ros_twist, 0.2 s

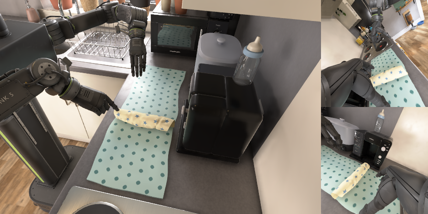R 441 -103 178, -2 37 -93, 100 1 -2, 61, tips 12 -11 103, 13 89 104, 6 36 62, -8 34 55, -18 33 50. L 483 121 192, 2 -14 -99, -29 95 -14, 81, tips 13 11 103, 18 -89 104, 3 -90 105, -10 -90 102, -23 -86 87. Camera 709 -511 615, -13 71 -69, 98 21 3

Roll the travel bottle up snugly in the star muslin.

right_twist: {linear: {x: -0.001, y: -0.081, z: 0.037}, angular: {x: -0.25, y: -0.01, z: 0.00}}
right_gripper: {position: 0.061}
right_thumb: {thumb_x: 0.000, thumb_y: 0.000, thumb_z: 0.000}
right_index: {index_x: 0.000, index_y: 0.000, index_z: 0.000}
right_middle: {middle_x: 0.000, middle_y: 0.000, middle_z: 0.000}
right_ring: {ring_x: 0.000, ring_y: 0.000, ring_z: 0.000}
right_little: {little_x: 0.000, little_y: 0.000, little_z: 0.000}
left_twist: {linear: {x: -0.043, y: 0.079, z: 0.025}, angular: {x: -0.05, y: 0.03, z: 0.29}}
left_gripper: {position: 0.081}
left_thumb: {thumb_x: 0.000, thumb_y: 0.000, thumb_z: 0.000}
left_index: {index_x: 0.000, index_y: 0.000, index_z: 0.000}
left_middle: {middle_x: 0.000, middle_y: 0.000, middle_z: 0.000}
left_ring: {ring_x: 0.000, ring_y: 0.000, ring_z: 0.000}
left_little: {little_x: 0.000, little_y: 0.000, little_z: 0.000}
